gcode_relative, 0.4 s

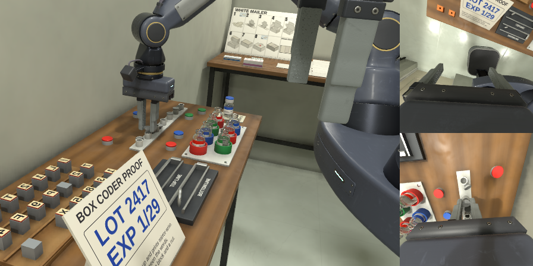R 555 -176 39, 0 0 -100, 97 -24 0, 18. L 329 292 282, 0 0 -100, 0 -100 0, 110. Camera 425 597 353, 0 -92 -38, -100 -4 9

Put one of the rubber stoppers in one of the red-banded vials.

T1 G91 G1 X-4.0 Y2.8 Z37.7 A0.0 B0.0 C0.0 S15.4
